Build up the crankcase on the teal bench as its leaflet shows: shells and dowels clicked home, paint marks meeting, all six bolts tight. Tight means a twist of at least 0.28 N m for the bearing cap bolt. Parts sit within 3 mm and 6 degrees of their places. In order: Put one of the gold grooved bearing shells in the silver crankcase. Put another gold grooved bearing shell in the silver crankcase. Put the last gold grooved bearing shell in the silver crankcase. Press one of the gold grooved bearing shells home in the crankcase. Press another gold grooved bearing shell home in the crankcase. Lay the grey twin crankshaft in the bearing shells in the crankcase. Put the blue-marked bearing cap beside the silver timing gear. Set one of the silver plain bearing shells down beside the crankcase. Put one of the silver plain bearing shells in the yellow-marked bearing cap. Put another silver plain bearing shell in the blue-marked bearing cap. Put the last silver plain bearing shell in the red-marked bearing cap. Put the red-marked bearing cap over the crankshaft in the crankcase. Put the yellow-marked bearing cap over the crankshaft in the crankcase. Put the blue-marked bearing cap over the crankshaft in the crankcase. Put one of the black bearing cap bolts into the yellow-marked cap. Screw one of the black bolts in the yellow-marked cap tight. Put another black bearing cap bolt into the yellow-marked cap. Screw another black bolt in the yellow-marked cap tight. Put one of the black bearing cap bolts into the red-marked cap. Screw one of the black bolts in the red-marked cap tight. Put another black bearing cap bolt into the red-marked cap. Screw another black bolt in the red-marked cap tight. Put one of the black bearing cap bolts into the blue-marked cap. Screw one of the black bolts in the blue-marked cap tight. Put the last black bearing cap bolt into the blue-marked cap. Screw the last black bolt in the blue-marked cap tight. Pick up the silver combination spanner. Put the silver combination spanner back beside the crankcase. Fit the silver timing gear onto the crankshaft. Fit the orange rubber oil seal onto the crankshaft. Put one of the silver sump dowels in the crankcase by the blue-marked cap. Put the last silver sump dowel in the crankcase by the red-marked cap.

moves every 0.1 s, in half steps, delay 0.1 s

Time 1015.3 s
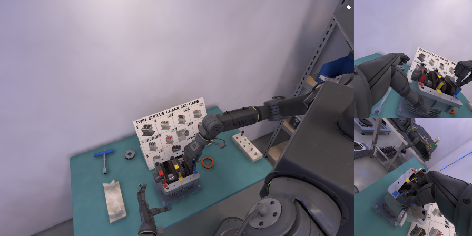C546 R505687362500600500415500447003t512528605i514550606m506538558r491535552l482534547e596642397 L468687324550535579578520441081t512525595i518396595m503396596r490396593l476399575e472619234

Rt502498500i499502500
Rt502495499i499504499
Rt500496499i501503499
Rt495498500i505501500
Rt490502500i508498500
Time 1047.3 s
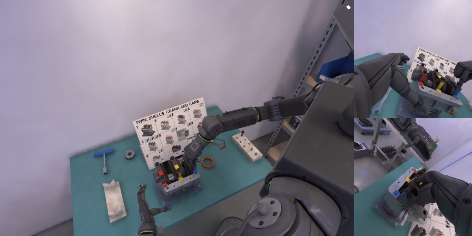C546 R505688362500600500415500447000t503530605i524548606m506538558r491535552l482534547e596643396 L468687324550535579578520441081t512525595i518396595m503396596r490396593l476399575e472619234

Rt509506500i495492498
Rt508505499
Rt508506499i496492497
Rt508507498
Ri496491496
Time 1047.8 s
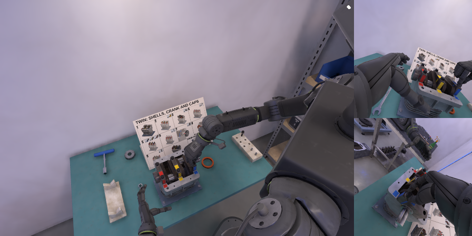C546 R505687362500600500415500447000t507531605i520548606m506538558r491535552l482534547e596643396 L468687324550535579578520441081t512525595i518396595m503396596r490396593l476399575e472619234

Rt508508497
Rt508509497i496490496
Rt508510496
hold
Rt503500500i499500500
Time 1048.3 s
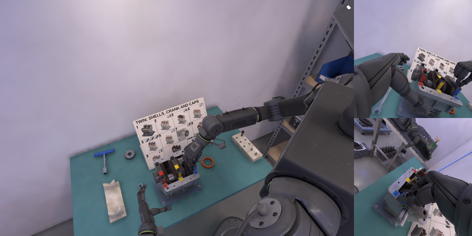C546 R505688362500600500415500447003t512528605i514549606m506538558r491535552l482534547e596643396 L468687324550535579578520441081t512525595i518396595m503396596r490396593l476399575e472619234

Rt502497500i499503500
Rt501496500i499504500
Rt499497499i502503499
Rt494499500i506501500
Rt490502500i510498500
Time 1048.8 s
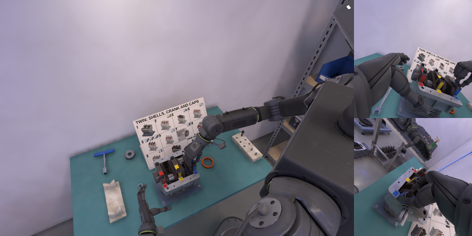C546 R505688362500600500415500447009t513524605i514553606m506538558r491535552l482534547e596643396 L468687324550535579578520441081t512525595i518396595m503396596r490396593l476399575e472618234

Rt489505500i509495500
Rt494506500i505494500
Rt501508500i499492499
Rt507510499i495490497
Rt509510498i495489496
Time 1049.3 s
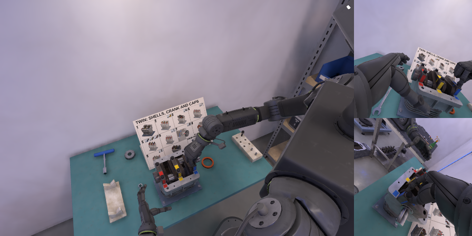C546 R505688362500600500415500447000t503530605i524548606m506538558r491535552l482534547e596643396 L468687324550535579578520441081t512525595i518396595m503396596r490396593l476399575e472619234

Rt509506499i496492497
Ri496492497
Rt509506499
Rt508507498i495491497
Rt509508497i496491496
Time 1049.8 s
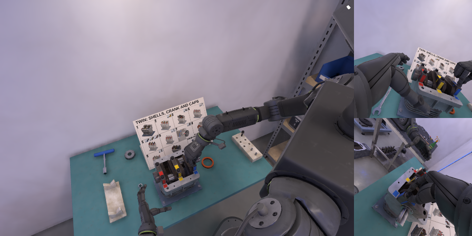C546 R505688362500600500415500447000t507531605i520548606m506538558r491535552l482534547e596643396 L468687324550535579578520441081t512525595i518396595m503396596r490396593l476399575e472619234

Ri496490496
hold
Rt507510496
Rt506511496
Rt503499500i499502500
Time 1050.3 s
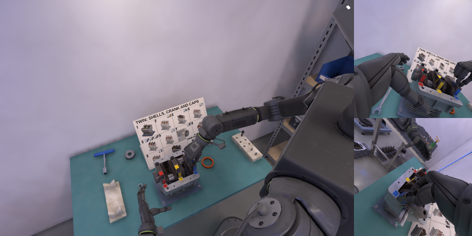C546 R505688362500600500415500447003t512528605i514549606m506538558r491535552l482534547e596643396 L468687324550535579578520441081t512525595i518396595m503396596r490396593l476399575e472619234

Rt502496500i499504500
Rt500496500
Rt496498499i503502499
Rt491501500i508499500
Rt489504500i510497500
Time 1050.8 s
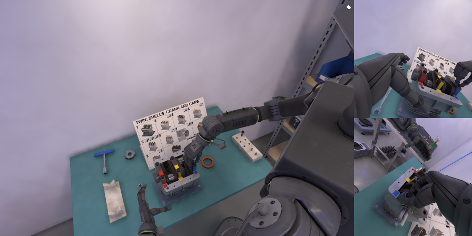C546 R505688362500600500415500447008t512524605i515553606m506538558r491535552l482534547e596643396 L468687324550535579578520441081t512525595i518396595m503396596r490396593l476399575e472618234

Rt492506500i507495500
Rt499507500i502493499
Rt505509499i496491498
Rt508510498i494489497
Rt508506499i495492497
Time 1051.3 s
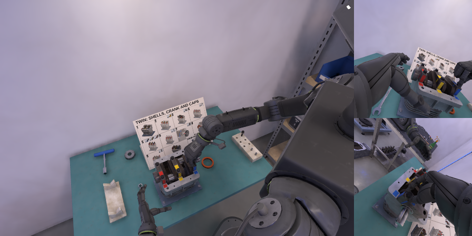C546 R505688362500600500415500447000t504532605i523547606m506538558r491535552l482534547e596643396 L468687324550535579578520441081t512525595i518396595m503396596r490396593l476399575e472619234

Rt508505499
Rt508506499
Rt508507498i497491497
Rt508508497i496491496
Rt508508497
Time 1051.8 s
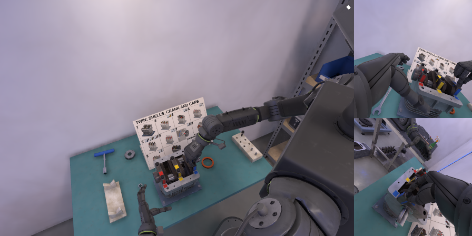C546 R505688362500600500415500447001t508530605i519549606m506538558r491535552l482534547e596643396 L468687324550535579578520441081t512525595i518396595m503396596r490396593l476399575e472619234

Rt508509497i497490496
Rt507510497
hold
Rt502499500i498500500
Rt502496500i498503500
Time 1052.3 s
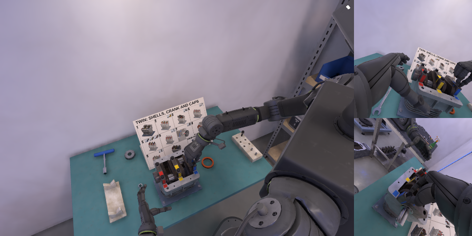C546 R505688362500600500415500447003t512528605i514550606m506538558r491535552l482534547e596643396 L468687324550535579578520441081t512525595i518396595m503396596r490396593l476399575e472619234

R504500500t502496500i498504500
Rt499497499i502503499
Rt493500500i506500500
Rt489503500i510497500
Rt490505500i510495500
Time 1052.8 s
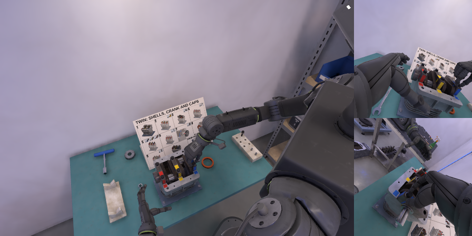C546 R506688362500600500415500447009t509524605i517553606m506538558r491535552l482534547e596643396 L468687324550535579578520441081t512525595i518396595m503396596r490396593l476399575e472618234

Rt496506499i504494499
Rt503509499i498492498
Rt508510499i495489498
Rt509507500i495491498
hold
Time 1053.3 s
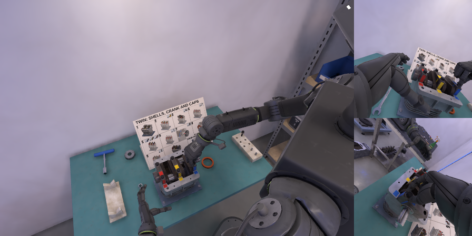C546 R506688362500600500415500447000t504532605i523547606m506538558r491535552l482534547e596643396 L468687324550535579578520441081t512525595i518396595m503396596r490396593l476399575e472619234

Rt508506499
Rt508506498i496492496
Rt508507498
Rt508507497i496491496
Rt508508497
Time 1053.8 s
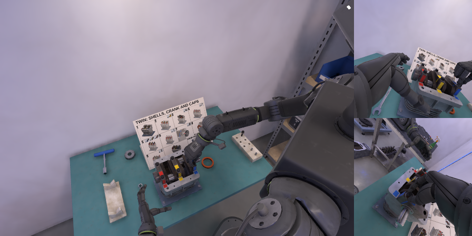C546 R505688362500600500415500447001t508530605i519549606m506538558r491535552l482534547e596643396 L468687324550535579578520441081t512525595i518396595m503396596r490396593l476399575e472619234

Ri497490496
hold
Rt503499500i498500499
Rt503497500i499502500
Rt502495500i500503500
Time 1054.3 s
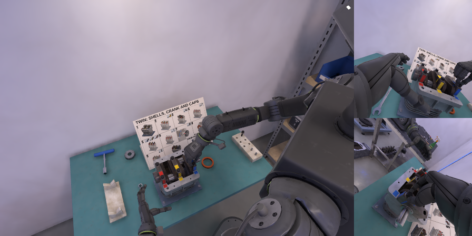C546 R505688362500600500415500447003t510528605i514551606m506538558r491535552l482534547e596643396 L468687324550535579578520441081t512525595i518396595m503396596r490396593l476399575e472619234

Rt500496500i502502500
Rt496499500i505500500
Rt493502500i508498500
Rt492504500i508496500
Rt495505500i505495499
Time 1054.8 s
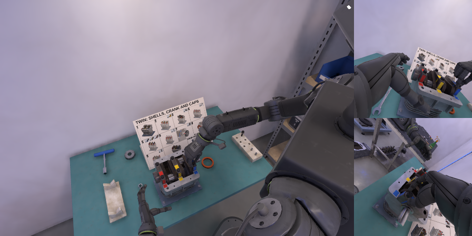C546 R506688362500600500415500447007t506525605i521552606m506538558r491535552l482534547e596643396 L468687324550535579578520441081t512525595i518396595m503396596r490396593l476399575e472618234

Rt501507500i500493499
Rt506510499i495490498
Rt508510498i494489497
Rt508506499i495492497
hold
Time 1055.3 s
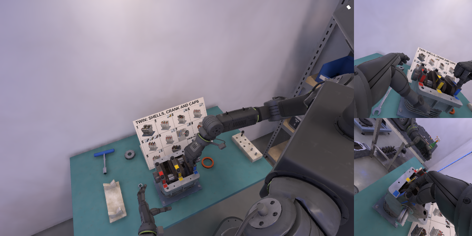C546 R505688362500600500415500447000t505532605i522547606m506538558r491535552l482534547e596643396 L468687324550535579578520441081t512525595i518396595m503396596r490396593l476399575e472619234

Rt508506499
Ri498492497
hold
hold
Rt508507498i497492497
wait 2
Rt500499500i500500499
Rt498496500i502503499
hold
Rt498498500i503501500
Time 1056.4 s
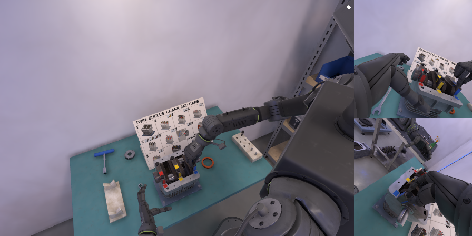C546 R505688362500600500415500447003t505528605i520550605m506538558r491535552l482534547e596643396 L468687324550535579578520441081t512525595i518396595m503396596r490396593l476399575e472619234

Rt497500500i503499500
Rt497502500i503498500
Rt497502500
Rt501504500i499496500
Rt506507500i496492499
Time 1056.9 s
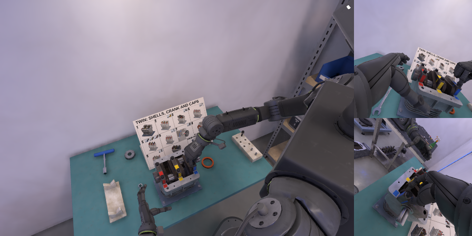C546 R506688362500600500415500447002t501529605i524549605m506538558r491535552l482534547e596643396 L468687324550535579578520441081t512525595i518396595m503396596r490396593l476399575e472619234

Rt509510499i494489498
Rt509506499i495491497
Ri496492497
hold
Ri498493497
hold
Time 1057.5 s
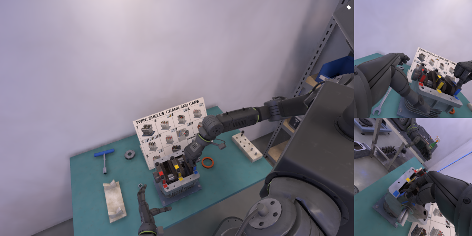C546 R505688362500600500415500447000t506531605i521547606m506538558r491535552l482534547e596643396 L468687324550535579578520441081t512525595i518396595m503396596r490396593l476399575e472619234

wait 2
Rt507506499i497492497
hold
Rt505509498i497490497
Rt502504499i500495498
Rt497499500i503500499
Rt496497500i503502499
Rt499496500i501503500
Rt503495500i496504500
Rt508495500i492504500
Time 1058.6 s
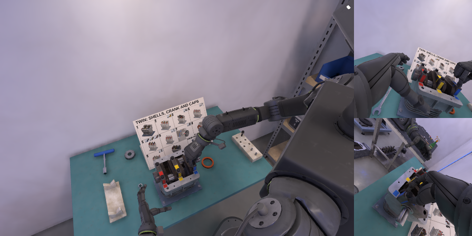C546 R505688362500600500415500447002t503529605i523550606m506538558r491535552l482534547e596643396 L468687324550535579578520441081t512525595i518396595m503396596r490396593l476399575e472619234

Rt509496500i492503500
Rt499501500i501499500
Rt500501500i500501500m500499503r500500502l500499502
Rt502500500i498501500m499499504l501499503
hold
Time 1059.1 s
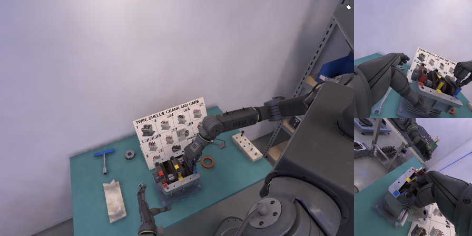C546 R506688362500600500415500447007t509525605i518553606m506537559r491535552l482534548e596643396 L468687324550535579578520441081t512525595i518396595m503396596r490396593l476399575e472618234

Rr500500501
Ri498500500r500499501
Ri499500500
hold
Rr500499501
Rt500503500i500497500
Rt500507500i500493500
hold
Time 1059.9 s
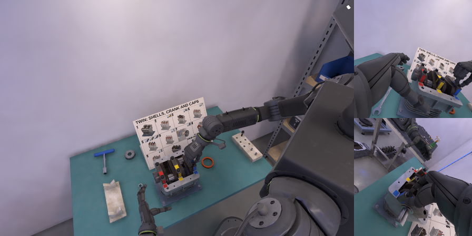C546 R506688362500600500415500447007t513526605i513553606m505537562r491534556l482533550e596643396 L468687324550535579578520441081t512525595i518396595m503396596r490396593l476399575e472619234

Rt500503499i500497499
Rt501507497i501493497m500500499r500500499l500500499
Rt501510496i502490496m500500497r500500497l500500498
hold
Rt501510497m500500497l501500498
Rm500500497r500500498l501500498
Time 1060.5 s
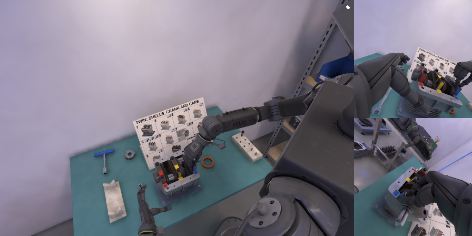C546 R505688362500600500415500447003t512528604i513550605m505537560r491533553l482533548e596643396 L468687324550535579578520441081t512525595i518396595m503396596r490396593l476399575e472619234

Rt501508498i501493498r500500498
Rt501506499i500495499m500500497r500500498l500500498
Ri501494499m500500499r500501498l500501499
Rr500501499
Ri501494498
hold
Rm500500501
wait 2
Rt501507498i501493498r500500501l500500501
Rt500498500i500502500m500500501r500500502
Rt499495500i501505500m500500502l500500502
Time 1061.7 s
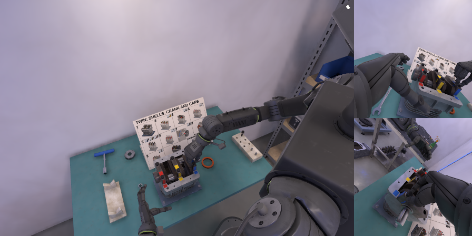C546 R505688362500600500415500447004t512527605i513551606m505537557r492534551l482534546e596643396 L468687324550535579578520441081t512525595i518396595m503396596r490396593l476399575e472618234

Rt496496500i504504500m500500503r500500502
Rt492500500i508500500r500500502l500500502
Rt490504500i510496500m500500502
Rt491506500i508494500r500500502
Rt497507500i502494500m500500501l501500501
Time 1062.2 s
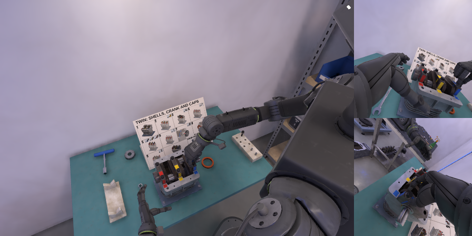C546 R506688362500600500415500447006t502526605i523552606m505537561r492534554l482534549e596643396 L468687324550535579578520441081t512525595i518396595m503396596r490396593l476399575e473619234

Rt505509499i497491498
Rt509511499i494489497m500500501
Rt509506500i495492498l500500501
Rt508504500i496493498
Rt508505499r500500501
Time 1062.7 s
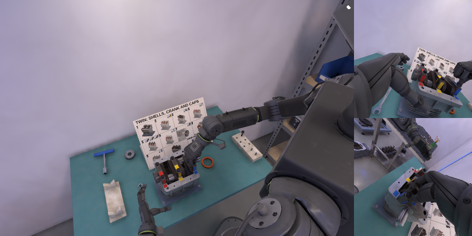C546 R505688362500600500415500447000t504532605i521547606m505537562r492534555l483534550e596643396 L468687324550535579578520441081t512525595i518396595m503396596r490396593l476399575e472619234

Rt508506498i496493497m500501501
Rt508506498
Rt509507497i496492496
Ri497492496
Rt509508497i497492496
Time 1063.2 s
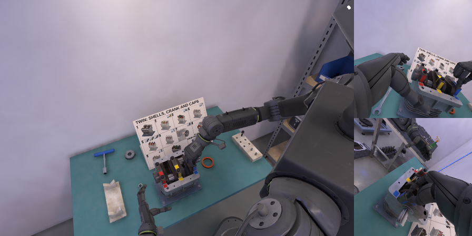C546 R506688362500600500415500447000t506530605i518549606m505538563r492534556l483534550e596643396 L468687324550535579578520441081t512525595i518396595m503396596r490396593l476399575e472619234

Ri498491497
Rt506497500i498501500
Rt504494500i499504500
Rt503493501i499506500
Rt499496501i501504500
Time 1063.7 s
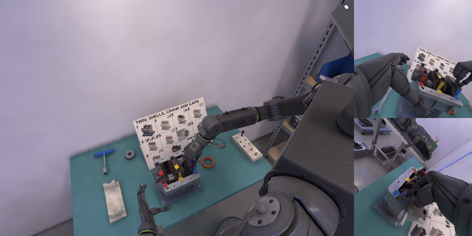C546 R505688362500600500415500447005t511527604i513551606m505538563r492534556l483534550e596643396 L468687325551535579578519441081t512525595i518396595m503396596r490396593l476399575e472618234

Rt494499500i506501500
Rt489503500i510497500
Rt489506500i510495500
Rt494507500i505494500
Rt502509500i499492499
